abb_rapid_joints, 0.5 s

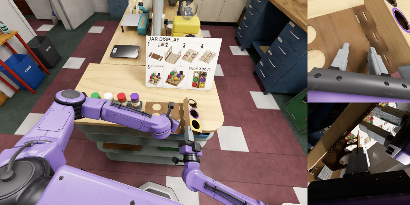R joints 18 42 100 115 -92 76 -65, 440 -66 49, 98 21 0, -18 83 53, 1. L joints 68 33 77 113 -3 75 62, 491 12 20, 65 -23 -73, -33 -94 0, 44. Torso joints 833. Base. Camera 119 19 660, 57 16 -81, 27 -96 0
T_ROB_R: MoveAbsJ [17.6,41.9,100.5,115.3,-92.2,75.7,-65.4], vmax, fine, tool0;
T_ROB_R: g_MoveTo 1.3;
T_ROB_L: MoveAbsJ [68.4,32.6,77.1,113.1,-2.9,75.2,62.0], vmax, fine, tool0;
T_ROB_L: g_MoveTo 44.2;
Set_torso [833.4];
Set_base [0.0,0.0,0.0];

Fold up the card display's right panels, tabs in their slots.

T_ROB_R: MoveAbsJ [17.6,39.9,99.4,111.3,-94.1,76.0,-87.0], vmax, fine, tool0;
T_ROB_R: g_MoveTo 0.0;
T_ROB_L: MoveAbsJ [68.1,32.3,76.8,112.3,-1.8,75.0,61.7], vmax, fine, tool0;
Set_torso [832.3];
Set_base [0.1,0.0,0.0];
